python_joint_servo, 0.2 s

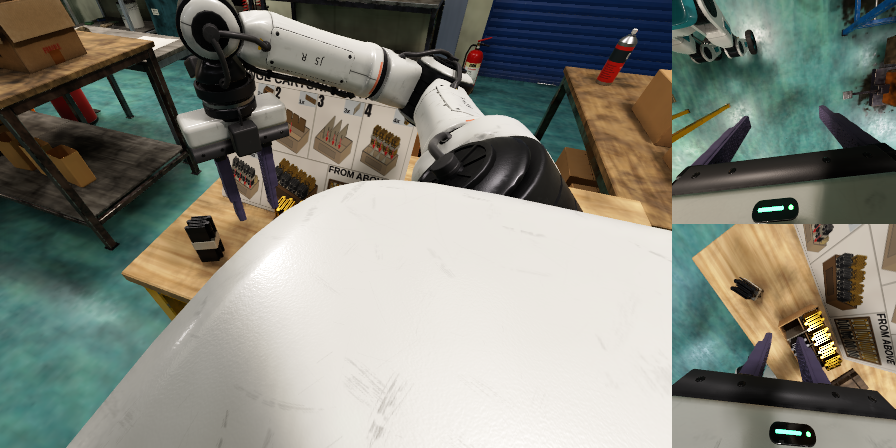R joints 44 77 -27 120 -89 111 76, 351 -383 158, 0 0 -100, -62 -79 0, 45. L joints -6 123 21 89 123 -103 10, 376 462 346, 0 0 -100, 0 100 0, 128. Torso joints 382. Base. Head -70 46. Camera 98 -75 503, 24 -65 -72, -94 -34 0
right.servo_j([0.774, 1.341, -0.471, 2.099, -1.556, 1.930, 1.335])
right.gripper.move(0.045)
left.servo_j([-0.104, 2.142, 0.371, 1.545, 2.149, -1.791, 0.179])
left.gripper.move(0.128)
torso.move(0.382)
base.move(0.000, 0.000, 0.000)
head.move(-1.219, 0.802)

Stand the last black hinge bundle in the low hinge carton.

right.servo_j([0.913, 1.290, -0.615, 2.039, -1.585, 1.934, 1.164])
right.gripper.move(0.048)
left.servo_j([-0.104, 2.139, 0.369, 1.549, 2.147, -1.788, 0.180])
torso.move(0.384)
